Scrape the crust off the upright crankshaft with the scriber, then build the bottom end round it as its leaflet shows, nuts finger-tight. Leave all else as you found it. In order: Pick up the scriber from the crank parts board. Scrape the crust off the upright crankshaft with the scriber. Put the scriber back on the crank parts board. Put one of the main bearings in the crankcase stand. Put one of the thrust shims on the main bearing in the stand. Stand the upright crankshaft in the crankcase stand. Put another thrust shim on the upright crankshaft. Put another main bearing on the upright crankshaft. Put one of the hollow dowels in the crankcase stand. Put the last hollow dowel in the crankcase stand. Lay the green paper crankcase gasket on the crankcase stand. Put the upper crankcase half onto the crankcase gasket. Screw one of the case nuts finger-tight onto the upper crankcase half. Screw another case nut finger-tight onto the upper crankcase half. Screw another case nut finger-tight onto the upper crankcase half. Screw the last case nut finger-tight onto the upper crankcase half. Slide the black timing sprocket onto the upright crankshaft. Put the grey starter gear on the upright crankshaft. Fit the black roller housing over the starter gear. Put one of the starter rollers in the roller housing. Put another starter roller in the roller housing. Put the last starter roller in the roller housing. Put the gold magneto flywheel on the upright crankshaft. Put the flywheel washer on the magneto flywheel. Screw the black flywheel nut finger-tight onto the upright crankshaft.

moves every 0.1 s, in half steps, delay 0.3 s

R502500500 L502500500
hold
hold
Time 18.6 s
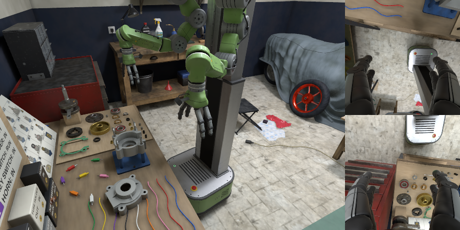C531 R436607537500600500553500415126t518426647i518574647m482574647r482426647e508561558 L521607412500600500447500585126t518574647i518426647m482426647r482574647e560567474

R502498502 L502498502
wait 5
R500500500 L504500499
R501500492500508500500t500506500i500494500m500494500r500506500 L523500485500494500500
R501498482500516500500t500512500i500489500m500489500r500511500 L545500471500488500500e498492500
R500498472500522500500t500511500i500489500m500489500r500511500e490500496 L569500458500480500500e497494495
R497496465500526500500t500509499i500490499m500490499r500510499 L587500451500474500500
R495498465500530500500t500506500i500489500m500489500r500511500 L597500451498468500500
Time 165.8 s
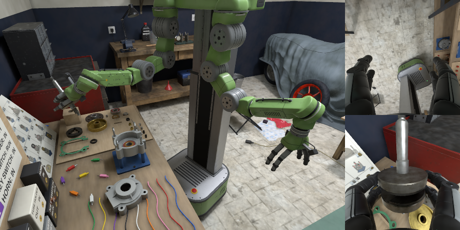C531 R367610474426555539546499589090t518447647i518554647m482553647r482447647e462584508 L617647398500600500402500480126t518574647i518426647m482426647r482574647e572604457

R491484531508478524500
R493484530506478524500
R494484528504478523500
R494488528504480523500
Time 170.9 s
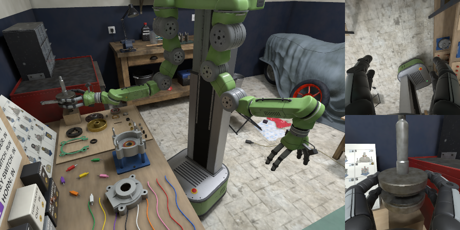C531 R355620494401496486486500599090t518448647i518554647m482553647r482448647e485614540 L617647399500600500402500480126t518574647i518426647m482426647r482574647e572604457

R504498500
R504498500499500502500
R504502501
R506504502
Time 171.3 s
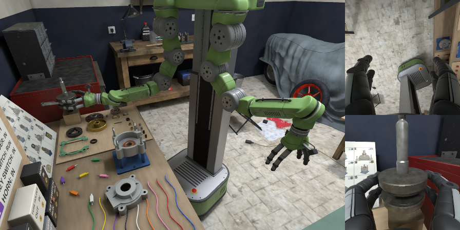C531 R355622494401496486486499599090t518448647i518554647m482553647r482448647e485614540 L617647399500600500402500480126t518574647i518426647m482426647r482574647e572604457

R506504502
R504504501
R504502501
R504504501
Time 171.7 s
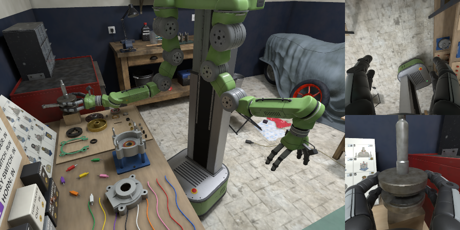C531 R355625494401496486486499599090t518448647i518554647m482553647r482448647e484615540 L617647399500600500402500480126t518574647i518426647m482426647r482574647e572604457

R504502500
R504500500
R504498501
R504494501
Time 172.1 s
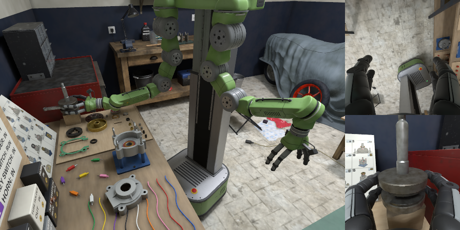C531 R355629494401496486486499599090t518448647i518554647m482553647r482448647e484616540 L617647399500600500402500480126t518574647i518426647m482426647r482574647e572604457

hold
hold
R504492501
R504494501
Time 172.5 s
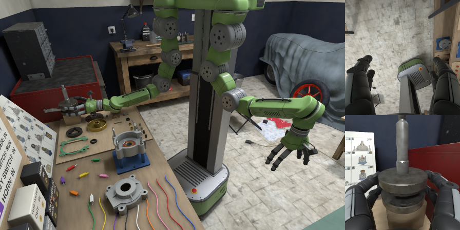C531 R355631494401496486486499599090t518448647i518554647m482553647r482448647e484617540 L617647399500600500402500480126t518574647i518426647m482426647r482574647e572604457

hold
hold
R504502501500500500500t501524498i500464496m500464496r500536496
Rt500508500i500488500m500487500r500513500
Rt500499500i500501500m500501500r500499500
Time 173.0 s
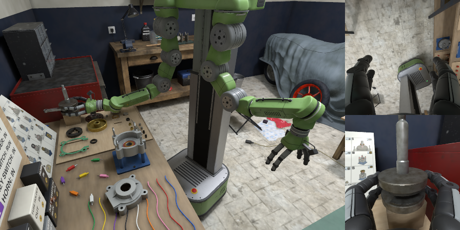C531 R355631494401496486486499599090t518448647i518554647m482553647r482448647e483617540 L617647399500600500402500480126t518574647i518426647m482426647r482574647e572604457

Rt500499500i500501500m500501500r500499500
Rt500498500i500501500m500501500r500499500
Rt500498500i500501500m500501500r500498500
R504504501t500494499i500505500m500505500r500495500
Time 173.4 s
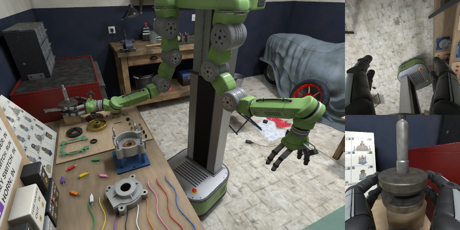C531 R355631494401496486486499599094t518446647i518556647m482555647r482446647e483617539 L618647399500600500402500480126t518574647i518426647m482426647r482574647e572604457

Rt500490500i500511500m500511500r500490500
Rt501493500i500509500m500509500r500493500
Ri500503500m500503500
Ri500498500
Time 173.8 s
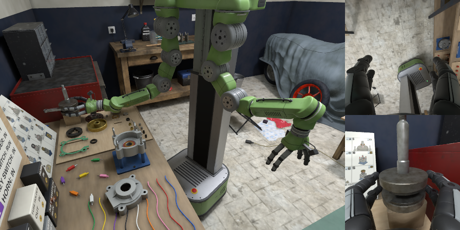C531 R356631494401496486486499599103t518441646i518560647m482559647r482442647e483617539 L618648399500600500402500480126t518574647i518426647m482426647r482574647e572604457

hold
hold
hold
R501496503
R501488503
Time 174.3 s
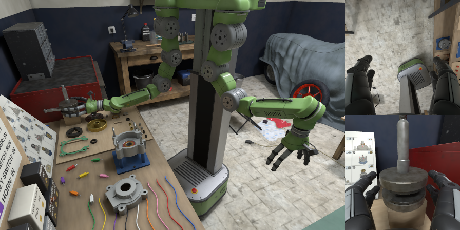C531 R356632494401496486486499599112t519436647i518564647m482564647r482437647e483617539 L618648399500600500402500480126t518574647i518426647m482426647r482574647e572604457

R501478503
R501468503
R499458502
R499452502
R501448503
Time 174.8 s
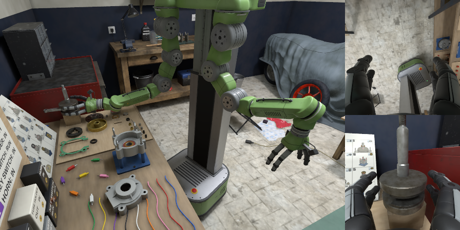C531 R356629494401496486486499599112t519436647i518564647m482564647r482437647e484617540 L618648398500600500402500480126t518574647i518426647m482426647r482574647e572604457

R503452503499502497500
R503456503498504495500
R503462503498506493500
R501468503
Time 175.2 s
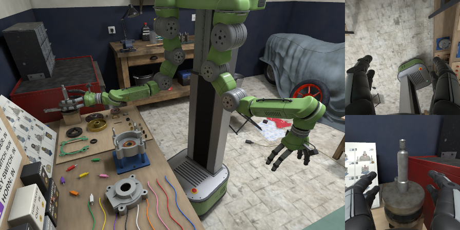C531 R356619494401496486486499599112t519436647i518564647m482564647r482437647e484614540 L618648399500600500402500480126t518574647i518426647m482426647r482574647e572604457

R501482503501502498500
hold
hold
hold
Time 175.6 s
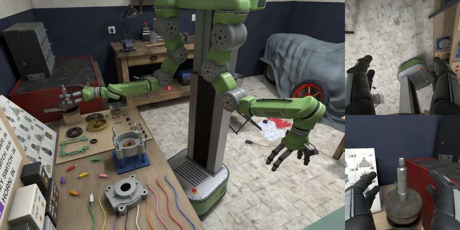C531 R356612494401500489489500599112t519436647i518564647m482564647r482437647e485609540 L618648399500600500402500480126t518574647i518426647m482426647r482574647e572604457

hold
R499500502
R499504504
R497506503
R497504503
hold
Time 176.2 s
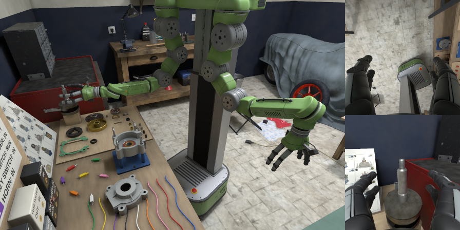C531 R356612494401500489489500599112t519436647i518564647m482564647r482437647e485609540 L618648399500600500402500480126t518574647i518426647m482426647r482574647e572604457

R501500503
hold
Rt500501500r500501500
R500498500500506500500t500507500i500494500m500494500r500506500
R501498498500516500500t500512500i500489500m500489500r500511500
R501500496500524500500t500510500i500489500m500489500r500511500
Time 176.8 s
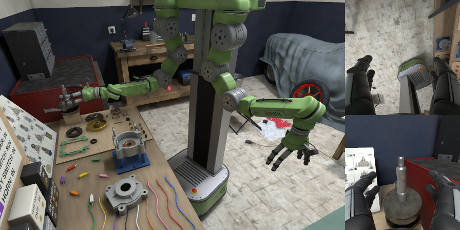C531 R356613494401500489489500599112t519436647i518564647m482564647r482437647e485609540 L618648399500600500402500480126t518574647i518426647m482426647r482574647e572604457

R501502496500530500500t500507500i500489500m500489500r500511500
R500500496498534499500t500504500i500489500m500489500r500511500
R500498496498536499500t500504500i500489500m500489500r500511500
R500498496501540498500t500506500i500489500m500489500r500512500
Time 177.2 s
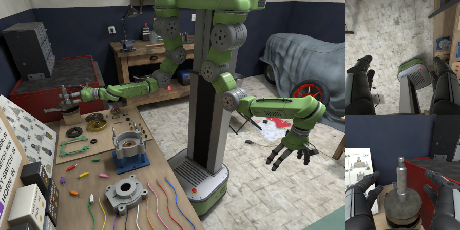C531 R356613494400500499499500600092t519447647i518554647m482555647r482446647e482609538 L618647399500600500402500480126t518574647i518426647m482426647r482574647e572604457

R499500497501542498500t500508500i500488500m500489500r500512500
R497500497500544500500t500509500i500488500m500488500r500512500
R497500497500544500500t500508500i500488500m500488500r500510500
R498498495498542499500t500511500i500494500m500494500r500505500
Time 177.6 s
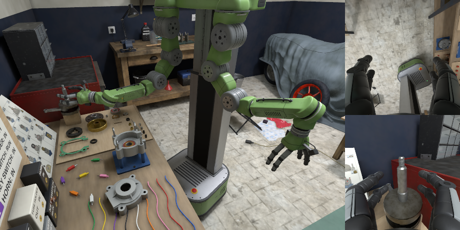C531 R356613494403500524524500597073t519453647i518541647m482542647r482460647e475608529 L618647398500600500402500480126t518574647i518426647m482426647r482574647e572604457

R499498497498540499500t500512500i500496500m500495500r500504500
R499498497498538499500t500502500i500495499m500495499r500505499
R498498499499536497500t500508498i500484496m500483496r500516496
R498498499499530497500t500504500i500499500m500499500r500500499
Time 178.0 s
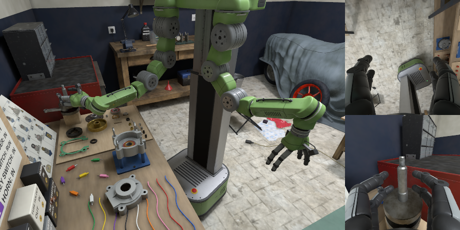C531 R355613493415499552552500585048t519464647i518528647m482529647r482472647e463602515 L618648398500600500402500480126t518574647i518426647m482426647r482574647e572604457

R497498501498524499500t500503500i500505501m500504501r500495501
R499498502498516499500t500500501i500507502
Ri500503500r500497501
Ri500501500
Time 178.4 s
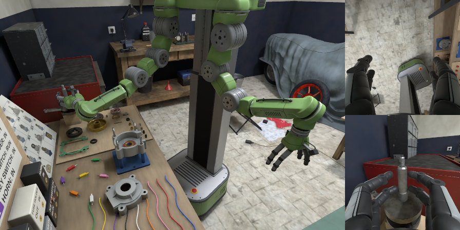C531 R355613493430500572572500570029t519474646i518519645m482519645r482481645e451591501 L618648398500600500402500480126t518574647i518426647m482426647r482574647e572604457

hold
Rt500501500i500499500m500498500r500501500
Rt500505500i500495500m500495500r500505500
Rt500505500m500495500
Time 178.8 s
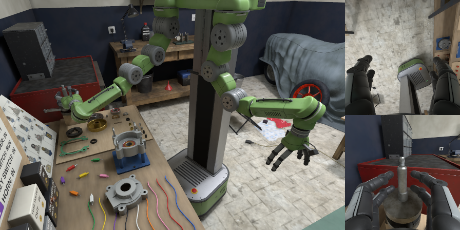C531 R355613493435500576576500565036t519474647i518526647m482526647r482474647e446586497 L618648398500600500402500480126t518574647i518426647m482426647r482574647e572604457

Rt500505500i500495500m500495500r500505500
Rt500505500i500495500m500494500r500505500
Rt500505500i500495500m500495500r500505500
Rt500505500i500495500m500494500r500505500
